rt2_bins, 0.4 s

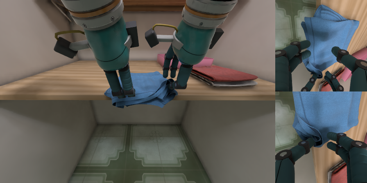R 448 -84 855, 52 2 -85, 85 2 52, 23, tips 0 -21 146, 12 20 147, -12 19 147. L 418 39 860, 59 -10 -80, 81 11 58, 42, tips 0 30 145, 12 -29 146, -12 -29 146. Base. Head 2 28. Camera 188 3 950, 88 3 -47, 3 -100 0

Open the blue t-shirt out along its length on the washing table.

0 130 127 119 128 138 128 208 128 128 128 128 128 128 128 128 128 128 128 128 128 128 128 170 128 128 128 128 128 128 128 128 128 128 128 128 128 128
